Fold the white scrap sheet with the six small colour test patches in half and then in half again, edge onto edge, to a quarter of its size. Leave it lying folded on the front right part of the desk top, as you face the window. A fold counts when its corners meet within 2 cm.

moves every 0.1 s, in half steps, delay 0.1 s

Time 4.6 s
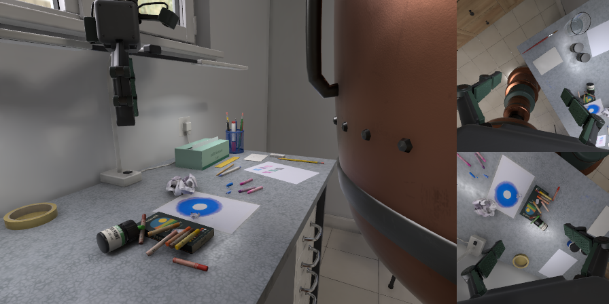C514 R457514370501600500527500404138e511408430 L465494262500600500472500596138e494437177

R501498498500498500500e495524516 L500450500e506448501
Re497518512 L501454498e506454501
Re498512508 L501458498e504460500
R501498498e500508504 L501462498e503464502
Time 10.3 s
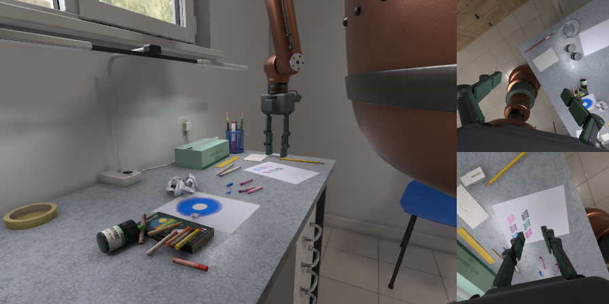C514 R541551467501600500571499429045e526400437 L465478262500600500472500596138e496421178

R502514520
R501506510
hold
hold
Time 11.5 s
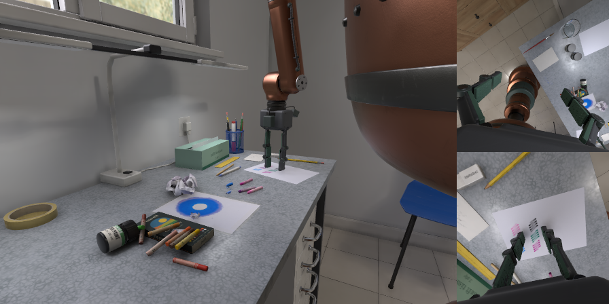C514 R541564473500600500571500429045e533414440 L465478262500600500472500596138e496421178

hold
hold
R513504487500496500500
R524504475500492500500
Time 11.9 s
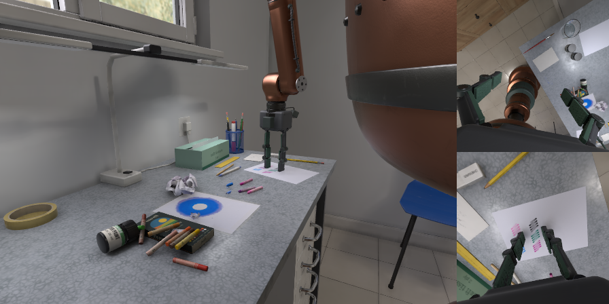C514 R541564473500600500571500429045e533415440 L465478262500600500472500596138e496421178

R544504457500486500500
R557504443500480500500
R569504432500476500500
R573504425498474499500
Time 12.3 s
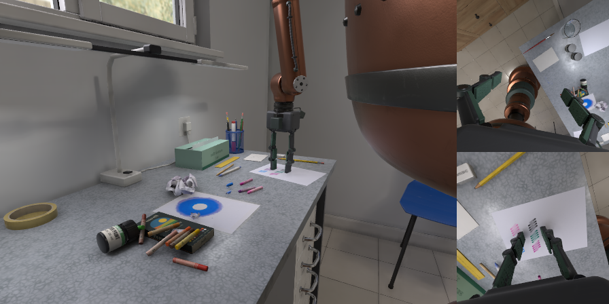C514 R547564468500600501576501435044e536413440 L465479262500600500472500596138e496421178

R575504421498474499500
R575502421499474497500
R565502434501478498500
R550502451501482498500
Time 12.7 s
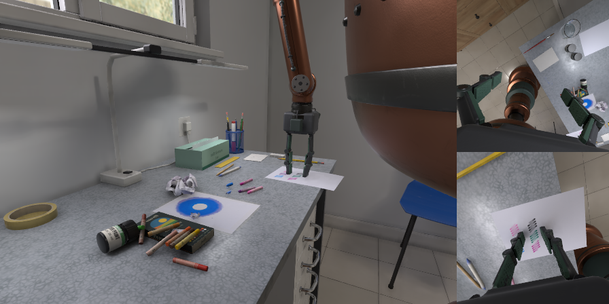C514 R559564455500600500585500447044e535413440 L465479262500600500472500596138e496421178

R530502469
hold
R507502492498498499500
hold
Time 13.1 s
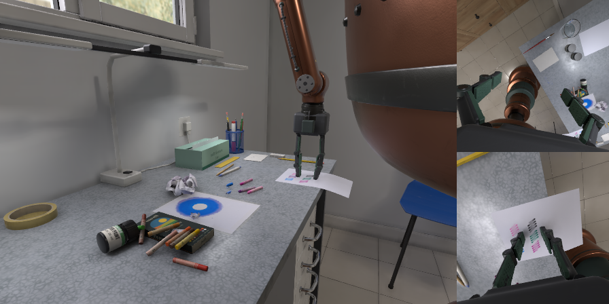C514 R564564451500600501588500452044e534414440 L465478262500600500472500596138e496421178

hold
hold
R505502496
R509502493
R509492493
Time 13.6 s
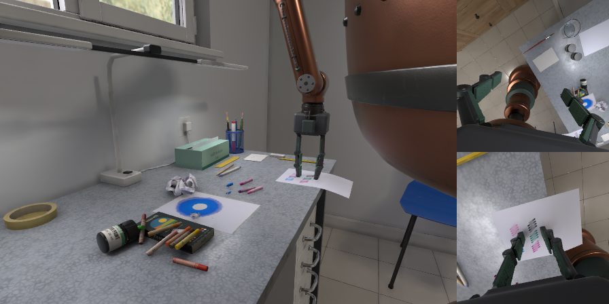C514 R564564451500600500588500452044e535414440 L465478262500600500472500596138e496421178

R506480494
R508462495503500507500
R514450492509500517505
R545452476517500531500
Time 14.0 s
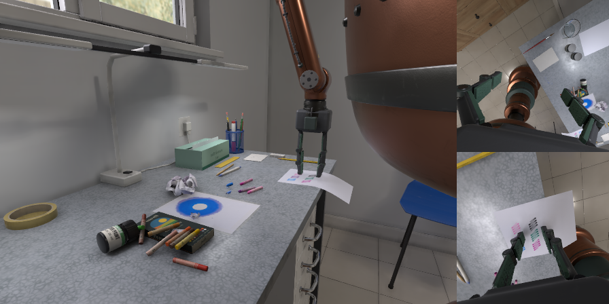C514 R565561450499600501588502452045e534412440 L465478262500600500472500596138e496421178

R574460458522500541508
R598470445524500545500
R610476440525500548503
R610482440526500550500
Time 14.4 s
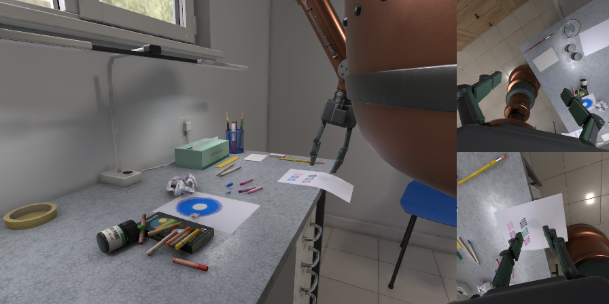C514 R576555443478597512585525454054e541413441 L465478262500600500472500596138e496421178

R609488442528502554500e671606483
R597500446531502561500e681626462
R586514449535502565500e691640434
R571532456538500569500e693652403
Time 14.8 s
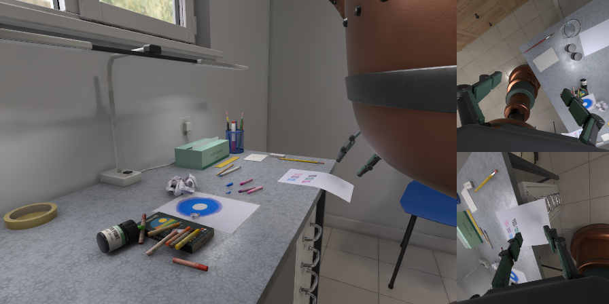C514 R593554435451583526573556460056e566428439 L465479262500600500472500596138e496422178

R558546462538500569500
R534558474535500563500 L501500498
R516566484532502556500
R500568493526502546500
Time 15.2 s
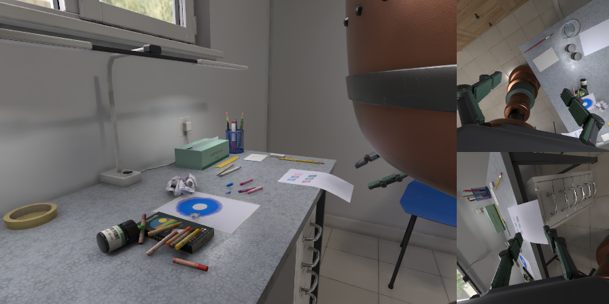C514 R601561430425553539547585474056e595453423 L465478262500600500472500596138e496421178

R492562498521502536500
R490548501513502524500
R490530501
R495516501504504505500
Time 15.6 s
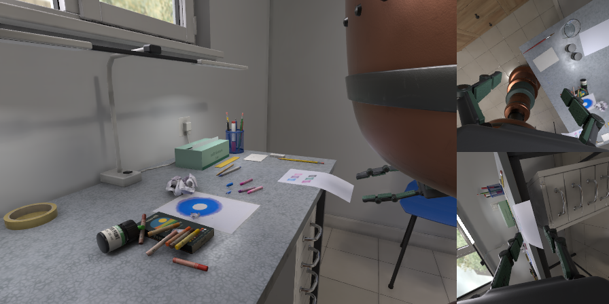C514 R601570430416532544528595484056e604474400 L465478262500600500472500596138e496421178

hold
hold
hold
R491500504
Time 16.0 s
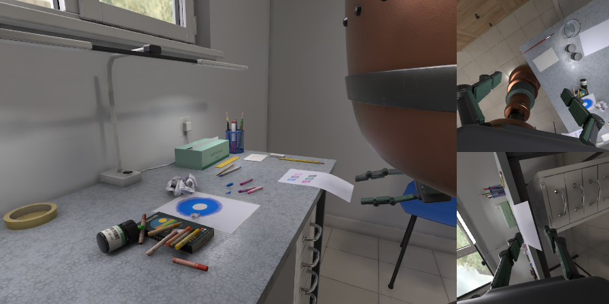C514 R601571430417531546527595485056e604477396 L465478262500600500472500596138e496421178

R479500511
R464500521
R450500529
R444500532
